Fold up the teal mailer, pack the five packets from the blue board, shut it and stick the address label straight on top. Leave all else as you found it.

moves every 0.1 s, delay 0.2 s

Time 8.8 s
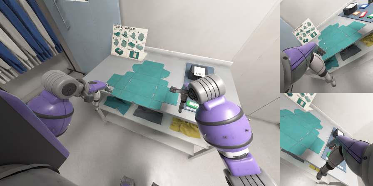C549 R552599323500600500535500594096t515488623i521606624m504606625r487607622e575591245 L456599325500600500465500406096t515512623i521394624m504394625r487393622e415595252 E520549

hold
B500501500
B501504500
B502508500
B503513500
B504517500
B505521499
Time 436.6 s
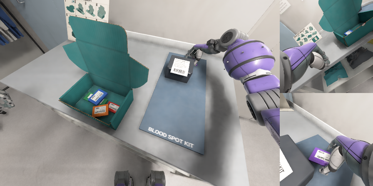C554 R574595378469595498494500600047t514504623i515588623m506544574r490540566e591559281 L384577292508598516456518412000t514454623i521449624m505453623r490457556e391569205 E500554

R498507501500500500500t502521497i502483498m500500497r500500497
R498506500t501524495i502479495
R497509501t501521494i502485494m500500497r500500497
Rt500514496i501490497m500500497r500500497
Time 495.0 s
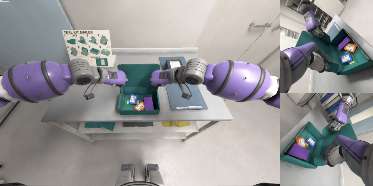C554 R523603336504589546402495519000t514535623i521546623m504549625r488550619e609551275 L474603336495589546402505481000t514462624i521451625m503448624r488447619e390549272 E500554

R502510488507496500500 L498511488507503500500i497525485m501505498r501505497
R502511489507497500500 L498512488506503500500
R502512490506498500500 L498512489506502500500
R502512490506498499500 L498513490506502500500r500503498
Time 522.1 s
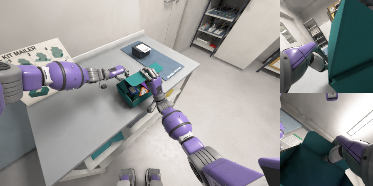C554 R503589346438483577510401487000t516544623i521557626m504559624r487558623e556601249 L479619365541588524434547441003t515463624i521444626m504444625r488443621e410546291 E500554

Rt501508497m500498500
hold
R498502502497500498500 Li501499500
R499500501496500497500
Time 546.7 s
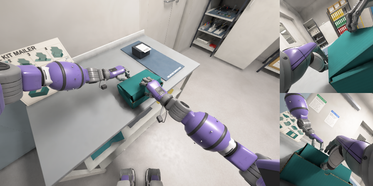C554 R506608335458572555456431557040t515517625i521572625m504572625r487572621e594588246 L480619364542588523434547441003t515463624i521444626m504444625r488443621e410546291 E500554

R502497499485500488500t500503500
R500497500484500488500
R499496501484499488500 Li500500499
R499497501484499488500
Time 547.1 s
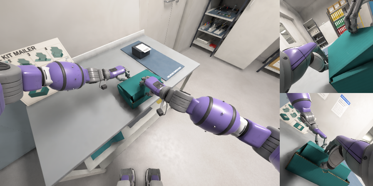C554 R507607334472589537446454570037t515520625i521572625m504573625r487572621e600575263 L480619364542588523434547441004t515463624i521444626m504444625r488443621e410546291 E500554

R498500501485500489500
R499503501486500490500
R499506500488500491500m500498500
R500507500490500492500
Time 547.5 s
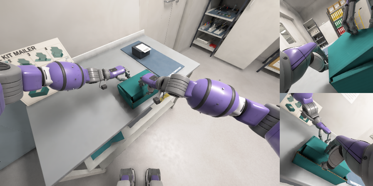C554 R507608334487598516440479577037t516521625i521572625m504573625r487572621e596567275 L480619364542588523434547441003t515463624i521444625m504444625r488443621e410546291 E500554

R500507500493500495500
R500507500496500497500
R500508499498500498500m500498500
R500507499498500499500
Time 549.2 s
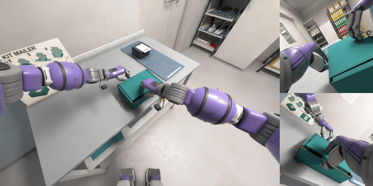C554 R507614333478593529442464573036t516521625i521572625m504571625r487572621e599575264 L480619364542588523434547441003t515463624i521444625m504444625r488443621e410546291 E500554

Li500501500
R500505501
hold
Rm500503503
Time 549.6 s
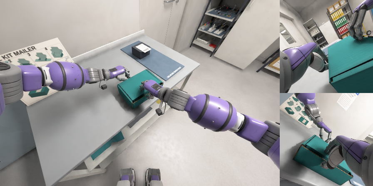C554 R507615333475591533444459572036t516521625i521572625m504571624r487572621e599576263 L480619364542588523434547441003t515463624i521444626m504444625r488443621e410546291 E500554

Rt499503500i500498500m500501502r500499500 Li500501499
R499505502t499506500i500495500m500497501r500496500
R498505503i500495500m500496501
R498504504t500505500i500495500m500496501r500496500
R498504504t500501500m500496501r500496500
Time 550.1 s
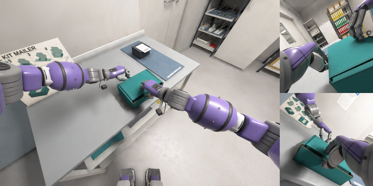C554 R507615333475591533444459572031t515523625i521569625m504569625r487569621e599576263 L480619364542588523434547441003t515463624i521445625m504444625r488443621e410546291 E500554

Rt501515497i500494499m500499500r500495500
R499505502t503528491i500488496m500497498 Li501500500
Rt503532489i500486495m500496498
Rt502521493i500489496m500498499 Li500499500
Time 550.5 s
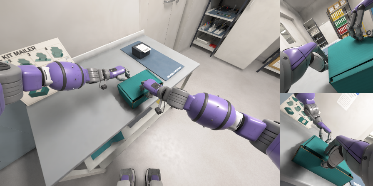C554 R507614334475591532444459572023t515528624i521566625m504566624r487564621e598576264 L480619364542588523434547441003t515463624i521445625m504444625r488443621e410546291 E500554

Rt501512497i499491498m500499501r500498500
Rt501505499i499494499m500501501 Li500499501
Rt500501500i500497500m500502502 Li500499501
Rt500501500 Li500499501
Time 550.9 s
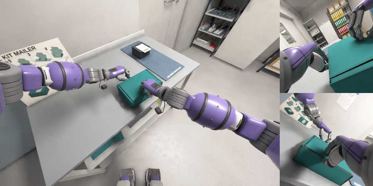C554 R507614334475591532444459572016t515534623i521564625m504564623r488562621e598576264 L480619364542588523434547441003t515463624i521445625m504444625r488443621e410546291 E500554

hold
Rt501503500i500496500m500500501r500498501
hold
R500503501t500501500i500499500m500502501r500501500 L498501503
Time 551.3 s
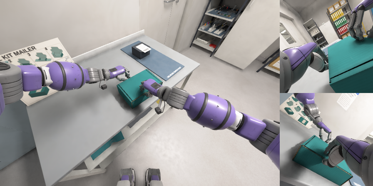C554 R507614334475591532444459572017t515532624i521564625m504564624r488561622e598576264 L480619364542588523434547441003t515463624i521444626m504444625r488443621e410546291 E500554

R500500501t500494500i500505500m500506501r500508500e501496503 L496501505i500499500
R500498500t500490501i500508500m500508501r500510500e502495503 L495500507
R501494500t500489500i500509500r500510500 L494499506i500500499
R502486497t500493500i500505500 L490491500
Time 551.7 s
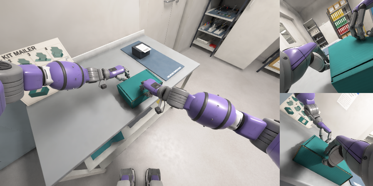C554 R507614334475592532444460572026t515528624i521568625m504569625r487567622e598575265 L478619366542588523434547441004t515463624i521443626m504444625r488443621e411545291 E500554

R503478496t500497500 L484481494
R504474494m500501500 L478472489
R505474495 L476469485
R514481503504504502500 L474472480499501502500
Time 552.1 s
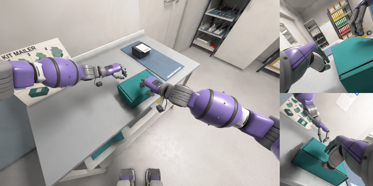C554 R508606332475592532444460572037t515521624i521573625m504572625r487573622e601571265 L472612364542588524434547441003t515463624i521444625m504444625r488443621e405539289 E500554

R525489513509509504500 L472479476498502504500
R531495518511511505500 L470484473498503506500
R534498521512512505500 L469487471497504507500e480473478
R535499522513512505500 L468489470497504507500e481477476
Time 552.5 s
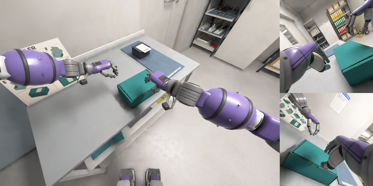C554 R517600337475587543453450573037t515521624i521573625m504573625r487573622e605571259 L460602354537590522431543442003t515462624i521444625m504444625r488443621e394527280 E500554

R534499521513512505500 L468491470496504507500e483480475
R534498521514513505500e492519476 L468489471496504507500e484481473
R534499522514513505500e486524476 L468490470497504508500e483487468
R534499523513513505500 L468490470497504508500e481495462
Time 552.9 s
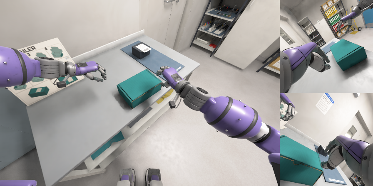C554 R532598347478575563471433569037t515521624i521573625m504573625r487573622e605577248 L446597341529594516424533445003t515462624i521444625m504444625r488443621e386518268 E500554

R534499523513513505500 L467490470496504508500e482504460
R533499522513513504500 L467490471496504508500e484510460
R532500521512513504500 L469491472497504508500e487516459
R522501513508509503500 L480495481
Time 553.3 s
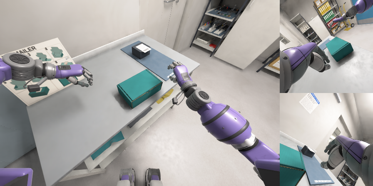C554 R547597357486559579488420558037t515521624i521573625m504573625r487573622e594589240 L433593328520597512418523448003t515462624i521444625m504444625r488443621e378519251 E500554

L491498493498501502500
R501501501
L500500501499500501500
L500500500
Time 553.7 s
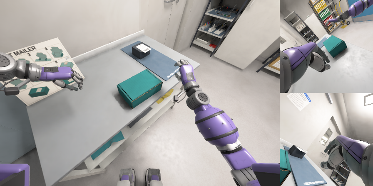C554 R553597361491554584494416553037t515521624i521573625m504573625r487573622e585595237 L427591323515598509416518449003t515462624i521444625m504444625r488443621e376522244 E500554

hold
hold
hold
hold
B501498502
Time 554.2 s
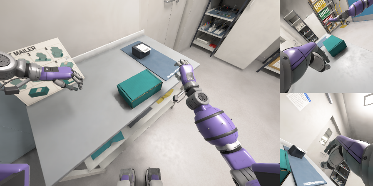C554 R553597361491554584494416553037t515521624i521573625m504573625r487573622e584595237 L427591323515598509416517449003t515462624i521444625m504444625r488443621e376522244 E500554

B502494506
B503490510
B504486513
B505483516
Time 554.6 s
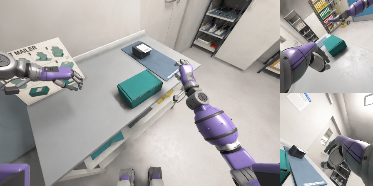C554 R553597361491553584494416553037t515521624i521573625m504573625r487573622e585595237 L427591323515598509416517449003t515462624i521444625m504444625r488443621e376522244 E500554

B507480519
B508478521
B509475524
B509472527
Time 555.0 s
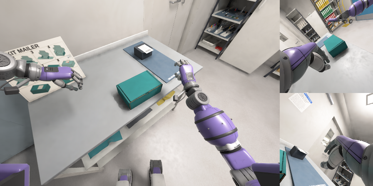C554 R553597361491554584494416553037t515521624i521573625m504573625r487573622e583595236 L427591323515598509416517449003t515462624i521444625m504444625r488443621e375522245 E500554

B510469529
B511468531
B512466533
B512464535
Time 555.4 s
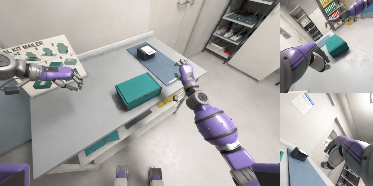C554 R553597361491553584494415553037t515521624i521573625m504573625r487573622e584595238 L427591323515598509416517449003t515462624i521444625m504444625r488443621e376522244 E500554

B513463536
B513462537
B513461538
B514460538
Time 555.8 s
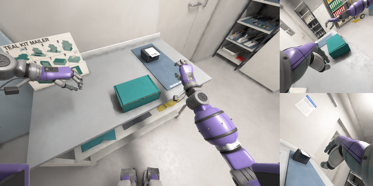C554 R553597361491553584494415553037t515521624i521573625m504573625r487573622e584595238 L427591323515598509416517449003t515462624i521444625m504444625r488443621e376522244 E500554

B514461538
B514461538
B513461538
B513462537
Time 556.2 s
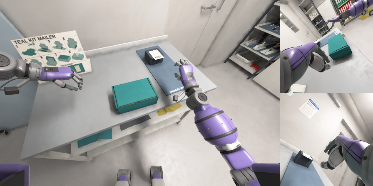C554 R553597361491554584494416553037t515521624i521573625m504573625r487573622e583595236 L427591323515598509416518449003t515462624i521444625m504444625r488443621e374522245 E500554

B512464535
B512465533
B511467532
B511469530
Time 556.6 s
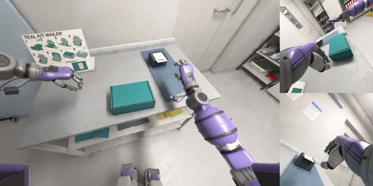C554 R553597361491554584494416553037t515521624i521573625m504573625r487573622e584595238 L427591323515598509416517449003t515462624i521444625m504444625r488443621e376522244 E500554

B510471528
R499500500 B509473526
B508476523
B507479520
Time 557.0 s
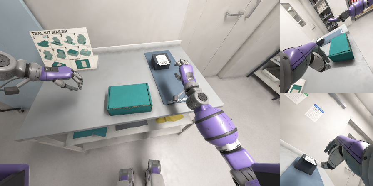C554 R553597361491554584494416553037t515521624i521573625m504573625r487573622e583595236 L427591323515598509416517449003t515462624i521444625m504444625r488443621e375522245 E500554

B506482518
B505485515
B503488511
B502492507
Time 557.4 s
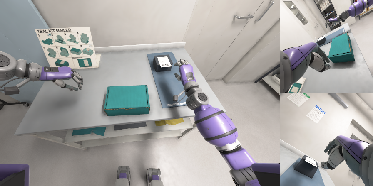C554 R553597361491554584494416553037t515521624i521573625m504573625r487573622e584595237 L427591323515598509416517449003t515462624i521444625m504444625r488443621e376522244 E500554

B501495504
hold
hold
hold
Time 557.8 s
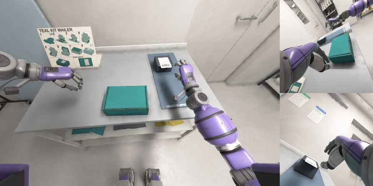C554 R553597361491554584494416553037t515521624i521573625m504573625r487573622e584595237 L427591323515598509416517449003t515462624i521444625m504444625r488443621e376522244 E500554

R496515516t500505500i500496500m500495500r500495500
R493530533501501500500i500495500
R490538541t500505500i500495500m500495500r500495500
R488539539t500504500i500495500m500496500r500496500
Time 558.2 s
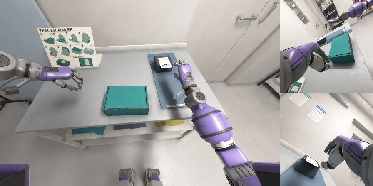C554 R551605370492553585494415552029t515525624i521569625m504569625r487569622e572600242 L427591323515599509416517449003t515462624i521444625m504444625r488443621e376522244 E500554

R489528533i500498500m500499500e446493538
R493516528t501513497i500493498m500496499e479489533
R499506523t500501500i500499500m500499500e497490525
R498503518t500508498i500495499m500497499e501492519
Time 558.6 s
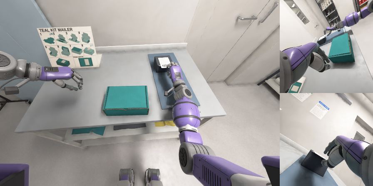C554 R548614382492552585494415552020t515530624i521564625m504566625r488565622e547599257 L427591323515598509416517449003t515462624i521444625m504444625r488443621e376522244 E500554

R498500515t499495501i500502501m500500501e502492516
R499500513e502493514
R500500509
hold
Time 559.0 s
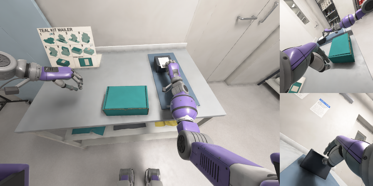C554 R547615389492553585495415552018t515531624i521563625m504564626r488565622e548596265 L427591323515598509416517449003t515462624i521444625m504444625r488443621e376522244 E500554

R500499500m500500499
hold
Rt500502500i500498500m500496499r500497500
Rt500504500i500495500r500495500
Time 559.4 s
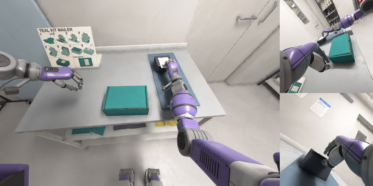C554 R547615390492553585494415552020t515529624i521564625m504564625r488565622e548595265 L427591323515598509416517449003t515462624i521444625m504444625r488443621e376522244 E500554

Rm500496500r500495500
Rt500504500i500495500m500496500r500495500
Rt500503500i500495500m500496500r500495500
Rt500503500i500495500m500496500r500495500
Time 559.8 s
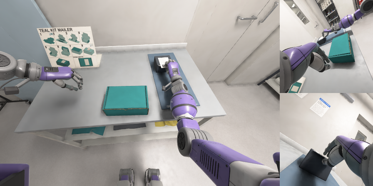C554 R547615390492553585494415553010t515534624i521558625m504559625r487559622e548595265 L427591323515598509416517449003t515462624i521444625m504444625r488443621e376522244 E500554

Rt500503500i500495500m500496500r500495500
Rt500503500i500495500m500496500r500495500
Rt500504500i500498500m500496500r500496500
Rt500505500i500500499m500496500
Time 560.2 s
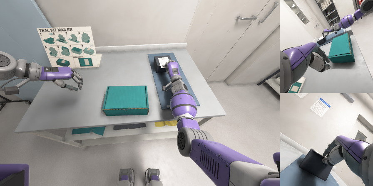C554 R547615390492553585494415552004t515536624i521554626m504554625r487553622e548595265 L427591323515598509416517449003t515462624i521444625m504444625r488443621e376522244 E500554

Rt500502500i500497499m500500499r500497500
Rt501507498i499493498m500499499r500496500
Rt502512495i499490497m500497498r500497499
Rt502515494i499490496m500496498r501496498
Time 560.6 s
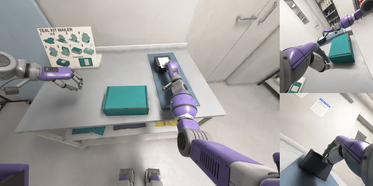C554 R547614390492553585494415552002t515536625i521553626m504554625r487550623e548595265 L427591323515598509416517449003t515462624i521444625m504444625r488443621e376522244 E500554

R500501501r501496498
R500499501499500501500i499490497m500496499
R500496501t501512496
R500492501
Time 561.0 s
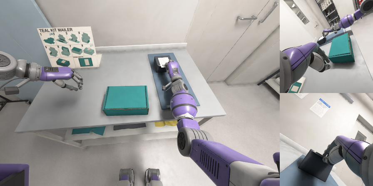C554 R547614390492552585495415552000t515539623i521552626m504552624r487550622e548595265 L427591323515598509416517449003t515462624i521444625m504444625r488443621e376522244 E500554

R500489501m501498499
R500486502
R500483502
R500480502
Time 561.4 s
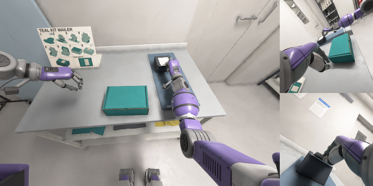C554 R547609391492553584495415553000t515539624i521550626m504551625r488547621e551596265 L427591323515598509416517449003t515462624i521444625m504444625r488443621e376522244 E500554

R500479501
R501478499
R501476496
R500474493
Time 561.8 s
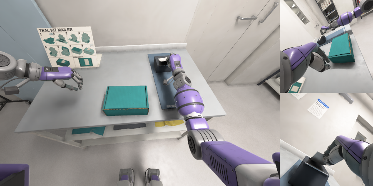C554 R547600391492553584495415553000t515540623i521550625m505552625r488547621e560595264 L427591323515598509416517449003t515462624i521444625m504444625r488443621e376522244 E500554

R500476493i499493497m500496498
R500485496
hold
R500500500
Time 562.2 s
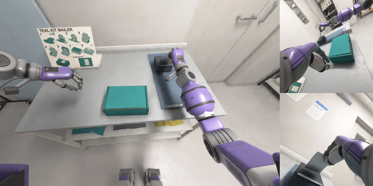C554 R547591389492553584495415553000t514540623i520550625m504552625r488547621e571592263 L427591323515598509416517449003t515462624i521444625m504444625r488443621e376522244 E500554

hold
R498499498 L501500500
R487495488 L504501502500501500500
R475491477 L507502505500502500500
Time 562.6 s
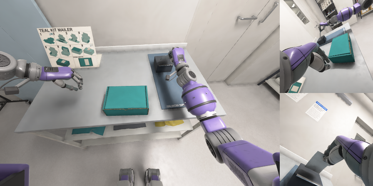C554 R547591388492553584495415553000t514540623i520550625m504552625r488547621e572592263 L427591323515598509416517449003t515462624i521444625m504444625r488443621e376522244 E500554

R468491470500501500500 L509503506500502501500
R467493469e494510482 L509503505500502501500e503499512
R465497468500501500500e489511481 L509502506500503500500e503501511
R466499468 L509502506500503500500e503501510
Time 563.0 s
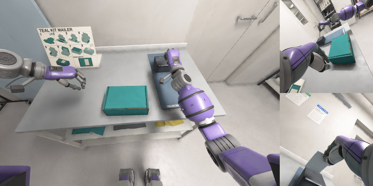C554 R534588377492553584495415553000t514540623i520550625m504552625r488547621e571596256 L431592325514599508414517452003t515462624i521444625m504444625r488443621e377520249 E500554

R466500467500501500500 L509502506500502500500
R466501466 L509503505500502500500
R466501467500501500500e485508481 L509503505500502500500
R466501467e494504487 L509503506500502501500e504502511
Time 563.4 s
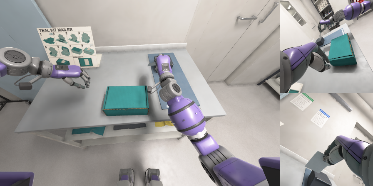C554 R520587362494553585496415553000t514540623i520550625m504552625r488547621e563601247 L435593328515599507412516455003t515462624i521444625m504444625r488443621e379520254 E500554

R467500467500501500500e495503490 L509502507500502501500e504503510
R467501467500501500500e497501495 L509502506500503500500e504503510
R466501467500501500500e498500500 L510502505500503500500e504502510
R467501468500501500500e491502496 L509503505e504502510
